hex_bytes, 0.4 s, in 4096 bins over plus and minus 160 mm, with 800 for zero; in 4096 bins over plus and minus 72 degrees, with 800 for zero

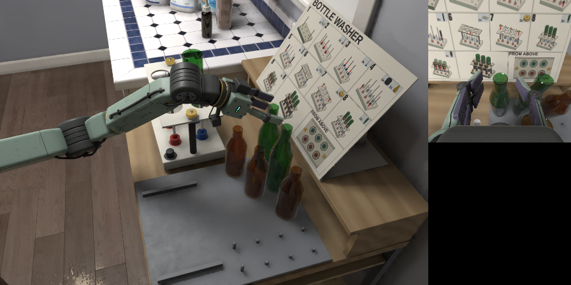R 145 565 690, 83 50 24, 28 0 -96, 66. Base. Camera 1582, 0 70 71, 100 -1 0

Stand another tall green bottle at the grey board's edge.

8007F387F800800800739800800800
